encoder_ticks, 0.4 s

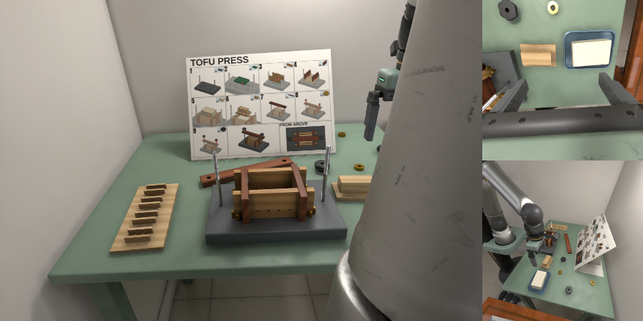R joints 33 16 7 100 -2 64 -26, 467 -224 916, 1 0 -100, 0 -100 0, 110. Torso joints 355. Base. Camera -23 82 1156, 87 2 -50, -1 -100 -6
2426,2229,2123,3184,2027,2777,1750,110,355,0,0,2048

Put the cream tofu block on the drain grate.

2467,2321,2102,3136,2024,2730,1691,110,355,0,0,2048
